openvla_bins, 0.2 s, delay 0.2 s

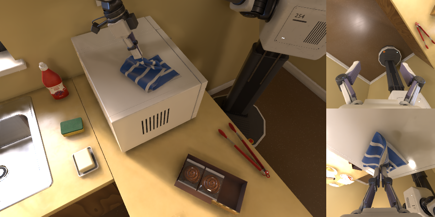R -90 -190 685, 34 62 71, 14 -78 61, 3. L 750 28 546, -4 55 84, -96 -24 12, 96. Camera 844, 4 -55 -84

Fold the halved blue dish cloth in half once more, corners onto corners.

119 142 124 118 121 136 7 128 128 128 128 128 128 255
